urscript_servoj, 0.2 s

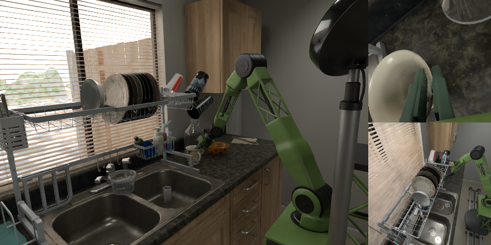R joints 15 28 123 -45 -19 51, 837 -155 991, 69 5 -72, -20 -95 -25, 10. Torso joints 577. Base. Camera -156 1072 1507, 65 -73 -20, -75 -66 -3
servoj([0.2654, 0.4920, 2.1402, -0.7900, -0.3244, 0.8915])
rq_move(231)
set_torso([0.577])
set_base([0.000, 0.000, 0.0000])

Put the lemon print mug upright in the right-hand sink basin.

servoj([0.2655, 0.4598, 2.1835, -0.7704, -0.3344, 0.8729])
rq_move(255)
set_base([0.000, 0.000, -0.0001])
